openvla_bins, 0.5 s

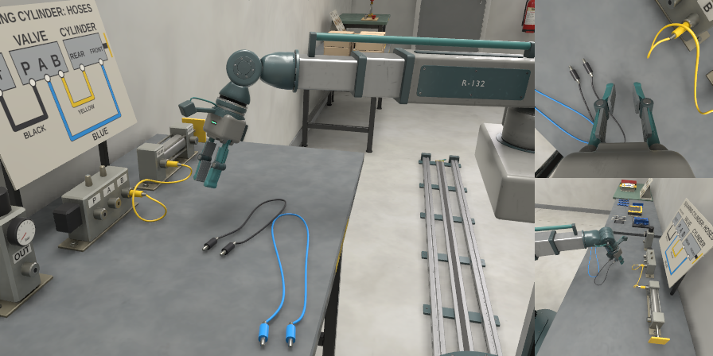R -123 -2 991, -34 93 12, -62 -32 72, 28. Camera 490, 0 -92 -39

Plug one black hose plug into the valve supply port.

146 164 93 127 66 101 74
